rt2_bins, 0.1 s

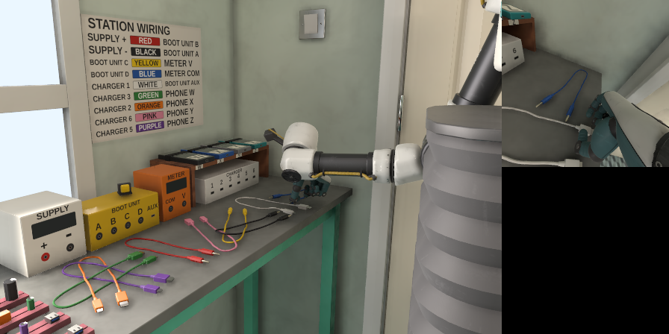R 436 -408 20, 26 -11 -96, -33 -94 2, 14, tips 17 27 106, 17 67 108, 6 43 74, -10 40 65, -22 39 59. Base. Camera 154 625 361, 37 -90 -23, -92 -38 0

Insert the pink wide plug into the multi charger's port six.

0 131 129 133 123 131 122 217 128 128 128 128 128 128 128 128 128 128 128 128 128 128 128 128 128 128
